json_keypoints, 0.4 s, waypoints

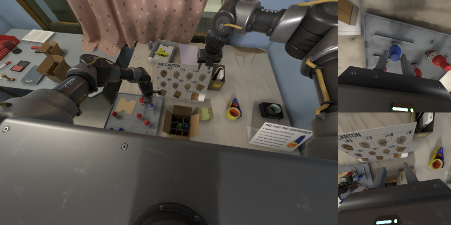R 644 -121 390, 26 0 -97, 11 -99 3, 46. L 523 213 99, 0 0 -100, -100 1 0, 36. Base. Camera 110 9 874, 41 6 -91, 14 -99 0
{"right": {"points": [613.4, -121.3, 505.7, 640.8, -88.6, 388.8, 647.9, -154.3, 390.8]}, "left": {"points": [523.0, 213.2, 218.5, 495.0, 213.2, 98.6, 550.6, 212.7, 98.5]}, "base": [0.0, 0.0, 0.000]}

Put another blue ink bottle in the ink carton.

{"right": {"points": [613.2, -121.5, 505.9, 640.5, -88.9, 388.9, 647.7, -154.5, 390.9]}, "left": {"points": [522.3, 212.1, 218.3, 512.3, 212.0, 98.3, 532.3, 211.9, 98.3]}, "base": [-0.1, 0.0, 0.000]}
